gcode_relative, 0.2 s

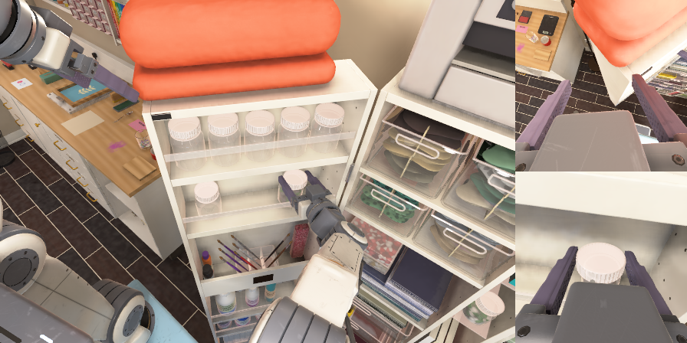R 761 66 117, 54 80 -28, 83 -56 0, 60. L 472 262 429, 57 23 -79, 33 -94 -4, 80. Camera 301 -180 680, 54 43 -73, 64 -77 2

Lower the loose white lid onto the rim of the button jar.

T1 G91 G1 X8.8 Y8.7 Z-2.7 A0.0 B0.2 C-0.7 S54.1
T2 G91 G1 X4.7 Y-16.7 Z-1.1 A-4.6 B-1.0 C1.4 S80.0
